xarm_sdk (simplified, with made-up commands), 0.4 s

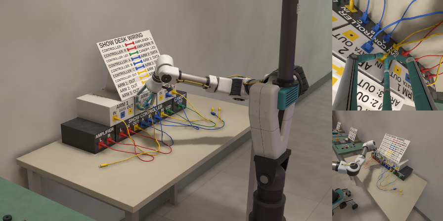R 791 -221 137, 52 -3 -86, -13 98 -11, 5, tips 0 -20 197, 0 -1 197, -6 0 200. Base. Camera -568 1483 940, 54 -76 -35, -81 -58 1
arm.set_servo_cartesian([790.5, -220.9, 137.0, -172.6, 30.2, -168.5])
arm.set_gripper_position(24)
arm.move_thumb(0.0, -19.7, 197.0)
arm.move_index(-0.4, -0.7, 197.4)
arm.move_middle(-6.0, -0.2, 200.2)
base.move(0.0, 0.0, 0.0)

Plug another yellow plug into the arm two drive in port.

arm.set_servo_cartesian([800.1, -220.1, 137.3, -172.5, 30.7, -168.1])
arm.set_gripper_position(210)
arm.move_thumb(0.0, 5.6, 188.3)
arm.move_index(-33.6, -19.9, 177.3)
arm.move_middle(34.5, -19.3, 176.3)
base.move(0.2, 0.1, 0.0)
